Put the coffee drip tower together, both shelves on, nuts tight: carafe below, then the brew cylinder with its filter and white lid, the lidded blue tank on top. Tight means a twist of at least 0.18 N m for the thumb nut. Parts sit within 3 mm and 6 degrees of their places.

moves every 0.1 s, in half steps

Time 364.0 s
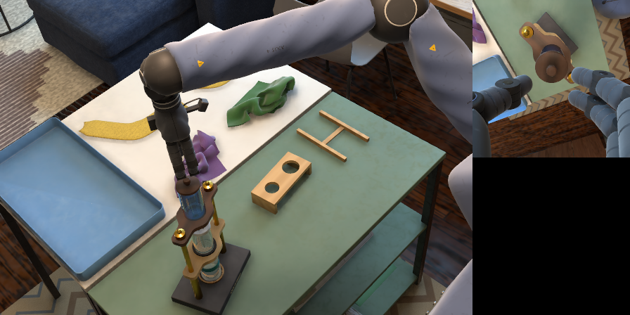C547 R436770498500600500530500405045t500466677i515533678m485533678e547677496

hold
hold
R509498506t500495500i500505500m500505500
R520494510500502500500t500487500i500513500m500513500
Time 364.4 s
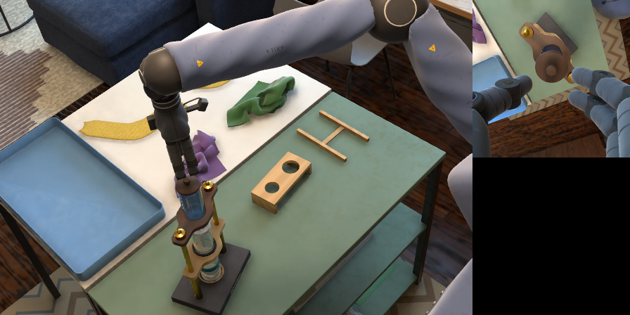C547 R437769499500600500530500405046t500465677i515534678m485534678e548677496

R533490513t500479500i500521500m500521500
R544490513500504500500t500475500i500525500m500525500
R555494518500506500500t500474500i500527500m500527500
R562502518498508499500t500476500i500527500m500528500e572474535
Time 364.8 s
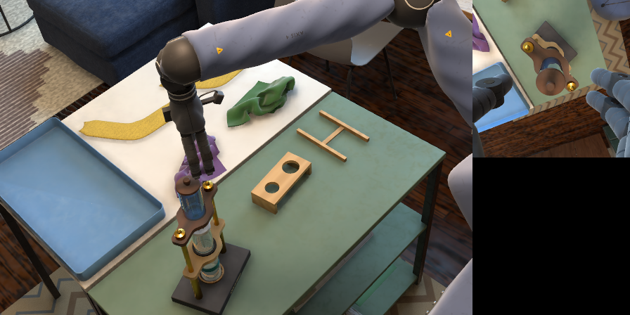C547 R447767501499600501527501404100t500438677i515561678m485560678e558674502

R562506518499510497500t500472499i500525500m500525500
R560508517499512497500t500478500i500519500m500519500
R557510519498512499500t500488500i500513500m500512500e574470521
R559510519500512500500t500496500i500506500m500506500e577464513
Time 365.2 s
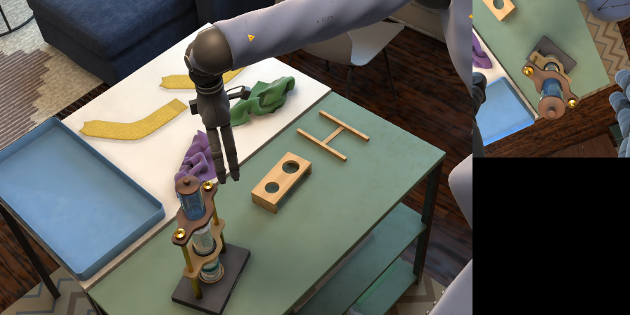C547 R461768505500600500519500402152t500409677i515589678m485588678e571671510

R562506516501512498500e576474520
R564508517499512497500e574486530
R564510519498512499500e574490530
R562508518498512499500
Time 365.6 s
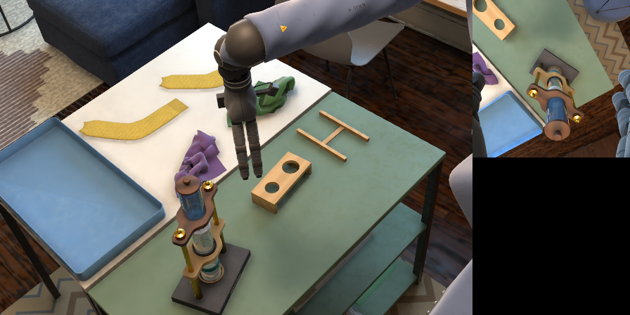C547 R475769509499600500510500400152t500408677i515591678m485591678e585668516

R552508514499510497500
R543508511501508498500
R529508507501506498500
R519506506
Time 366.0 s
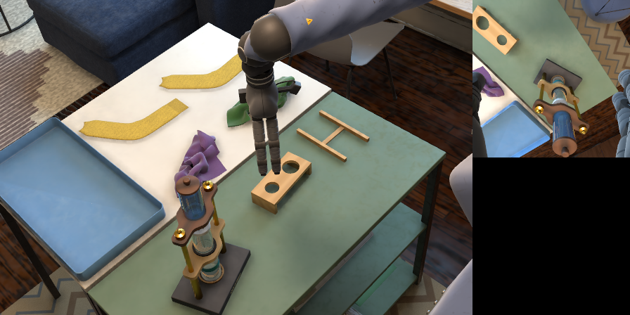C547 R486770511499600500503500400152t500408677i515591678m485591678e595669521

R507504505
R499504502
hold
hold
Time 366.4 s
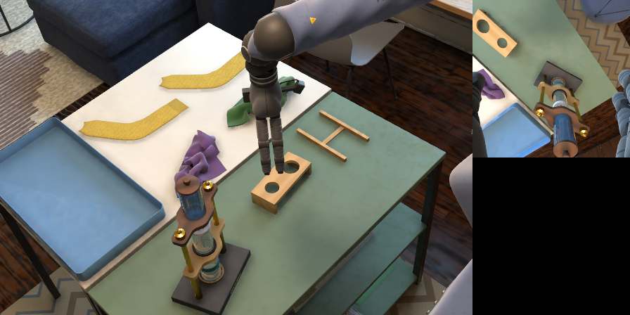C547 R488770512500600500503500400152t500408677i515591678m485591678e596669521

R497502501500502500500
hold
hold
hold
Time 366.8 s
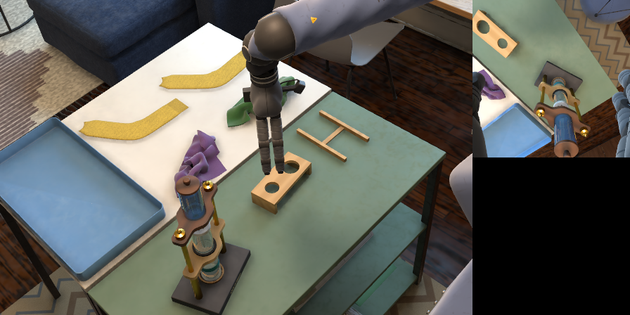C547 R488770512500600500502500400152t500408677i515591678m485591678e596669522

hold
hold
hold
hold
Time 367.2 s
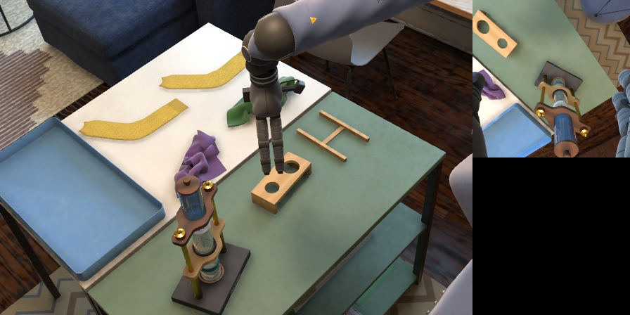C547 R488770512500600500502500400152t500408677i515591678m485591678e596669522

hold
hold
hold
hold
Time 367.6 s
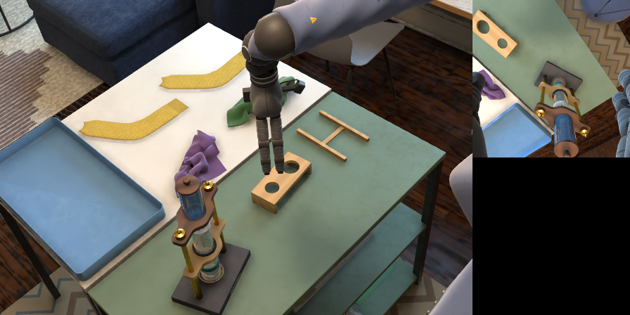C547 R488770512500600500502500400152t500408677i515591678m485591678e596669522

done
